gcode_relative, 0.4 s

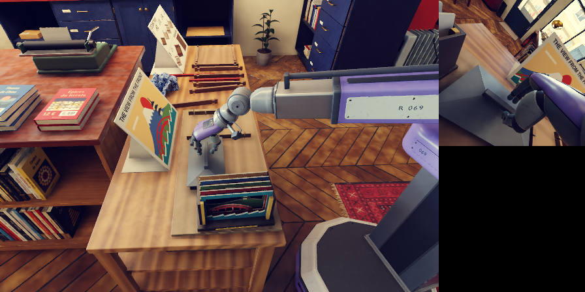R 668 -347 84, -3 -10 -99, 97 -26 0, 26, tips 15 27 122, 20 67 122, 4 69 123, -13 68 119, -27 71 108. Base. Camera 781 266 680, -19 -71 -68, -96 27 -1

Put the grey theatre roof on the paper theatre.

G91 G1 X0.3 Y0.9 Z-10.7 A0.0 B0.0 C0.0 S26.8
